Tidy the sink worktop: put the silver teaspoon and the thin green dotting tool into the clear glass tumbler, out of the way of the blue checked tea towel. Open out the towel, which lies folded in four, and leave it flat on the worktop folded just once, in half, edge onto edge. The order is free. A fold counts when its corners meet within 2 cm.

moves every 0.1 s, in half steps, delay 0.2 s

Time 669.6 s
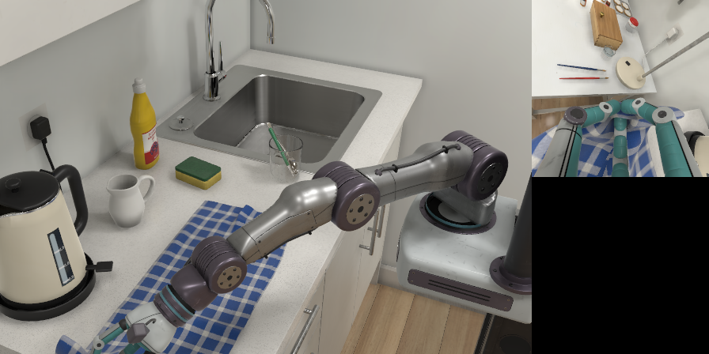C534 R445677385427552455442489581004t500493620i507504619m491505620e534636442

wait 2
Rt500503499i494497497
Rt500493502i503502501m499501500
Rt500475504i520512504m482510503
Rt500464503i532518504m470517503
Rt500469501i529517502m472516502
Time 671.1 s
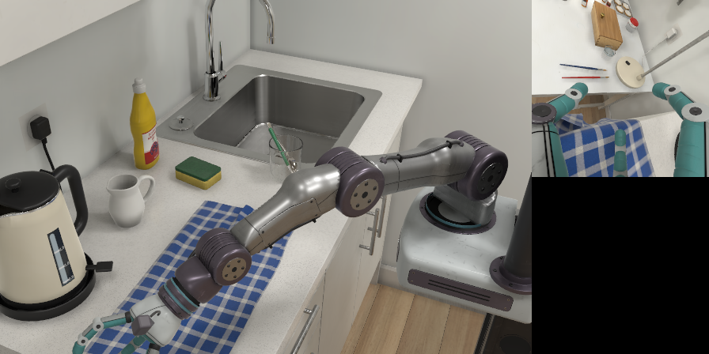C534 R448673386428553455442489580080t500453623i540523623m460523623e535630442

R535436540515502474500
R532434547520504469500
R531436554521504466500
R532444569519506467500
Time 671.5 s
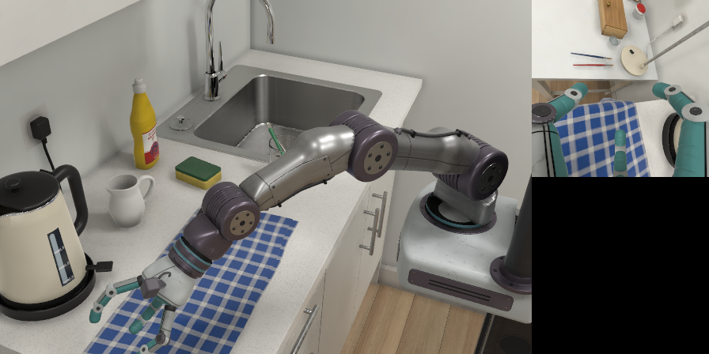C534 R455660394439570463441491580080t500453623i540523623m460523623e539614446

R536452580516508471500
R537468587515508474500
R536486585515508474500
R531498570510508481500
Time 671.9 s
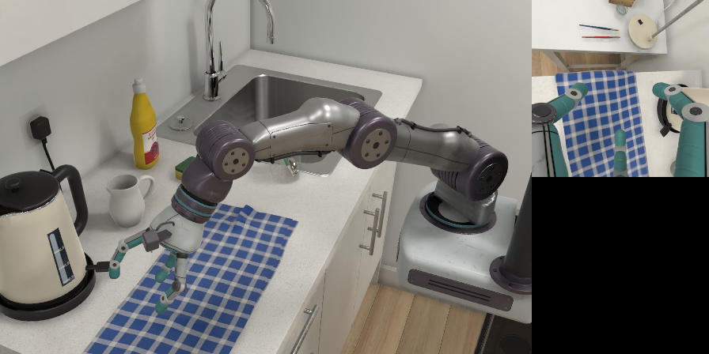C534 R461651407452583474443492582080t500453623i540523623m460523623e539612449

R522504554504506491500
R513504534
hold
hold
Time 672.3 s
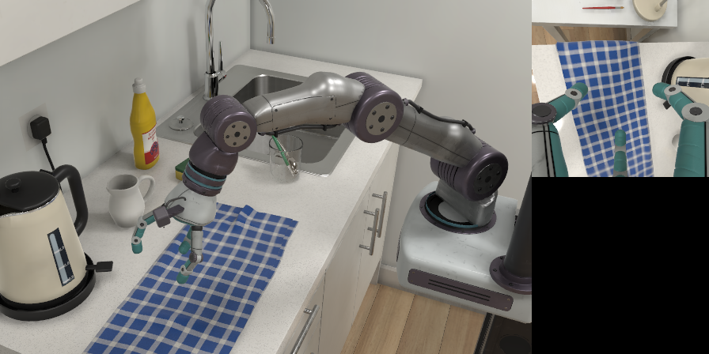C534 R467651419460590481446493584080t500453623i540523623m460523623e541604455

hold
hold
R503498505
R504498507
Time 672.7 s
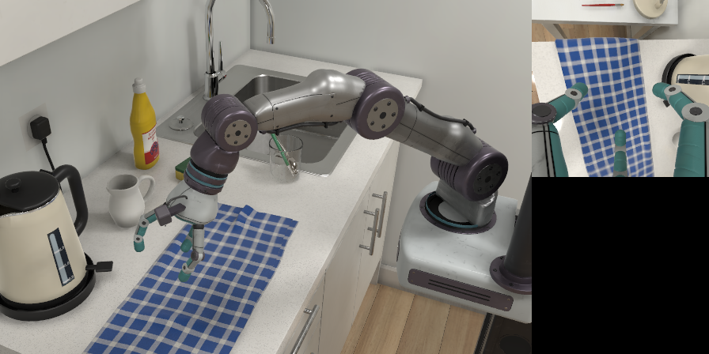C534 R467651420460590481446493584080t500453623i540523623m460523623e542602455

hold
hold
R500498504
hold
R502500508501500497500t500506500i496497500m504498500
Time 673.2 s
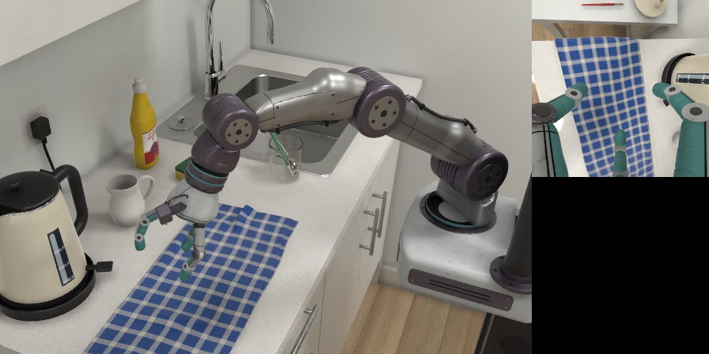C534 R467650420460590482446493584080t500453623i540523623m460523623e542602456

R511506528501508493500
R516512555501516488500i496497500m504498500
R525518584502526483500t500504500i496497500m504498500
R531522604502532478500t500505500i496497500m504498500
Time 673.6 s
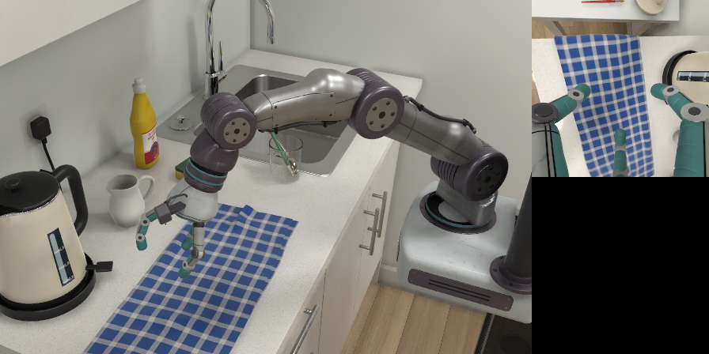C534 R467651422462591483448494585074t500457623i538522623m462522623e542602456

R533526616502538474500i496498500m504498500
R534528623502540474500t500503500i495497500m505497500
R532532623503538476500t500501500i499499500m502499500
R533534621502538478500
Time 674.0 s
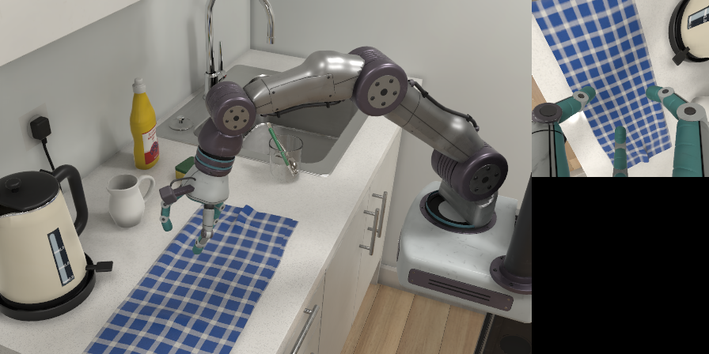C534 R473656442472596492467499595063t500463623i533519623m466520623e544596465

R532536619501538481500
R533536616500538482500
R531538613499536485500
R531540608500534487500
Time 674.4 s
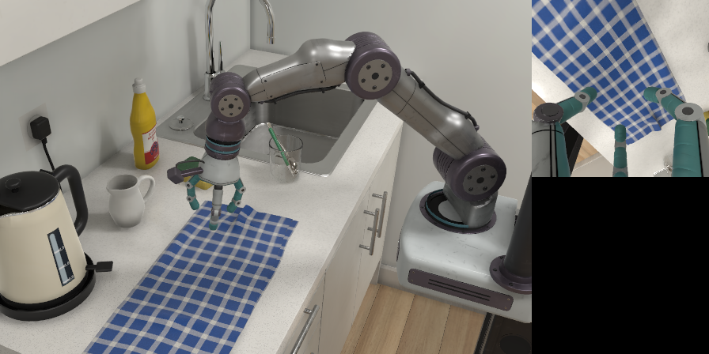C534 R480664470488599499498501600060t500463623i532518623m468518623e543594477

R531540604499534489500
R529536596499532489500
R524528578498524492500
R517520557500518496500
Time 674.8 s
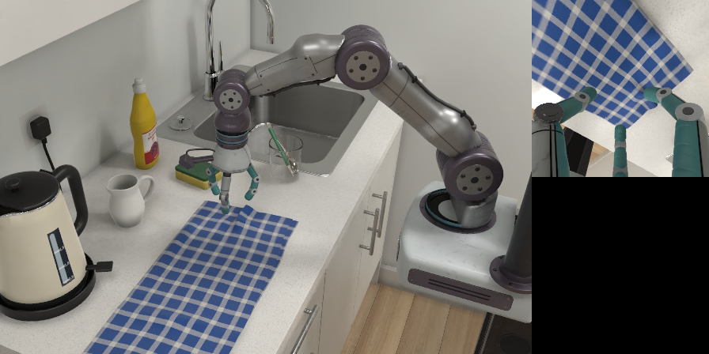C534 R487673492497600500524500597060t500463623i532518623m468518623e542596488

R511512528499510498500
R505502509
R503498501
hold
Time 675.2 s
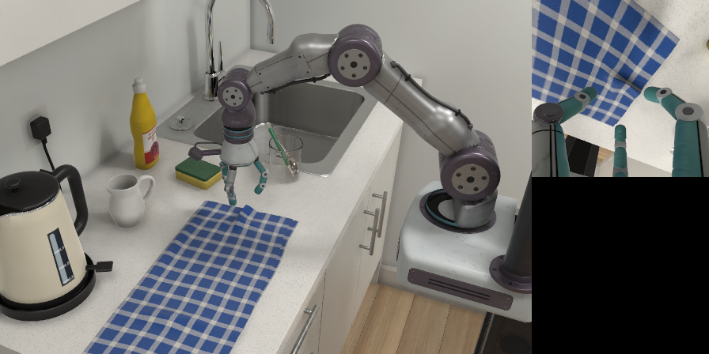C534 R489677502500600500534500594060t500463623i532518623m468518623e541597492

hold
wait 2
R502498499
hold
hold
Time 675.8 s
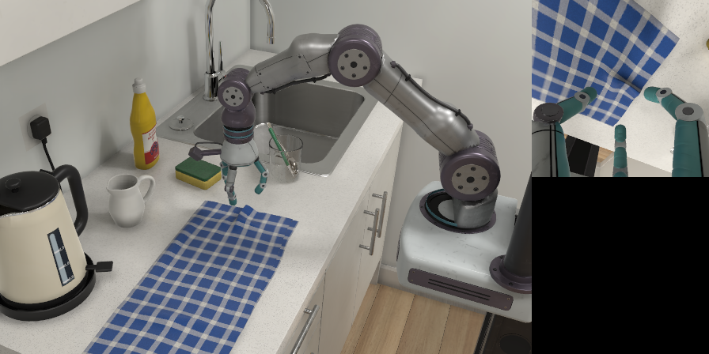C534 R489677502500600500534500594060t500463623i532518623m468518623e542597492

hold
R502526499
R502552495
R502566495
R501564497
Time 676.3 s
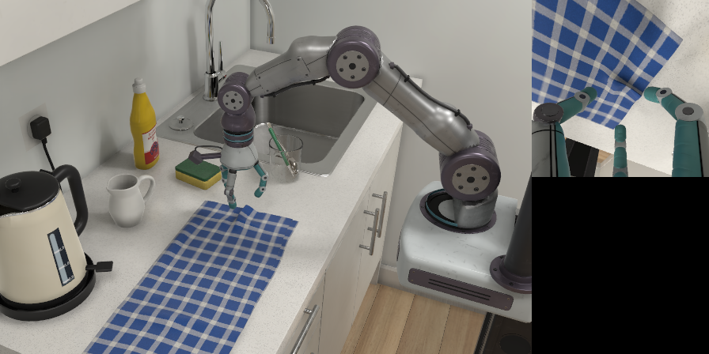C534 R489681501501600500534500594060t500463623i532518623m468518623e541598492

R502554499
R503538501
R503518501
R503504501
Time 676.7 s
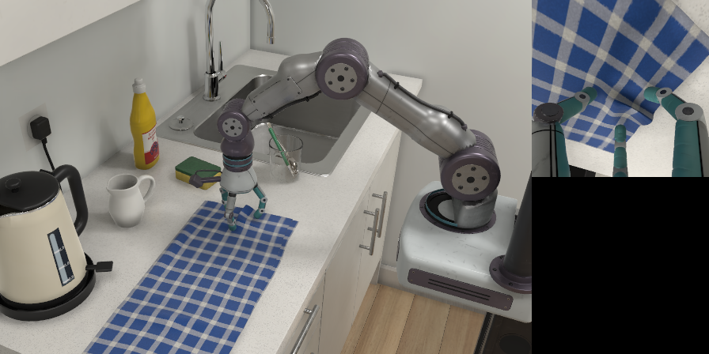C534 R489693500501600500534500594060t500463623i532518623m468518623e537604492

R503502501500502500500
hold
R503502501500500500500
hold
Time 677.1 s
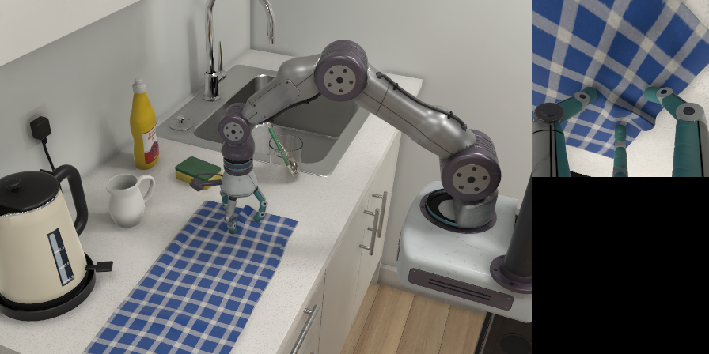C534 R489694500500600500535500594060t500464623i532518623m468518623e536605492

hold
Ri500500501
hold
Rt500499500
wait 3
Rt500488500i511506501m488507500
R505502502t500481500i520512500m479512499
R506502503t500484500i523513499m478513498
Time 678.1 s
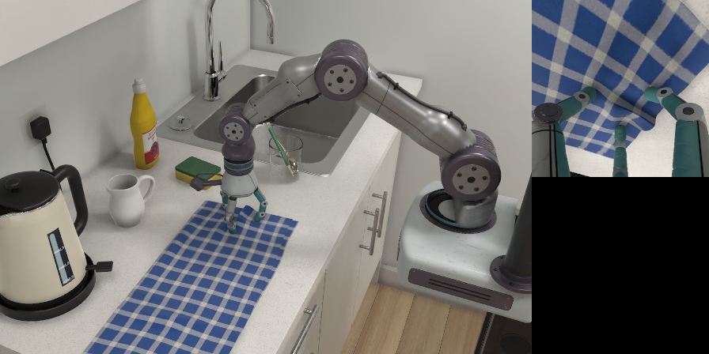C534 R489694500500600500535500594061t500463623i532519623m468518623e536605492

R507504505i521512497m483510497
R507502505i514508497m497502500
R506500503i508504497m504498501
R506500503i502501499m506496502
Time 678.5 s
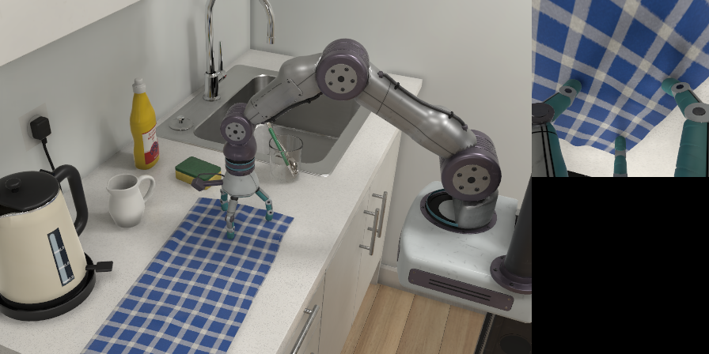C534 R490694500500600500535500594104t500445623i552530623m447531622e537604492

R508502502t500504500i497498502m503498501
R508502502t500509500i489494504m507496502
R508502502t500514500i483490504m513493502
R508502502t500514500i482490503m515491501
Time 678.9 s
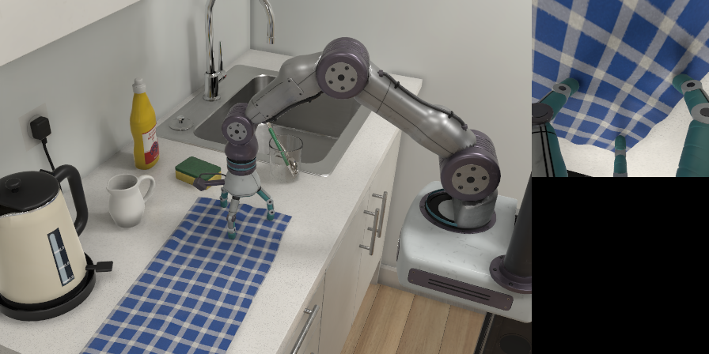C534 R491695501500600500535500594108t500443623i558533621m449529623e537604493

R507504501m513493501
R505506502i489493501
R503504501499500498500i493496501m503498500
Ri496498500m501500499
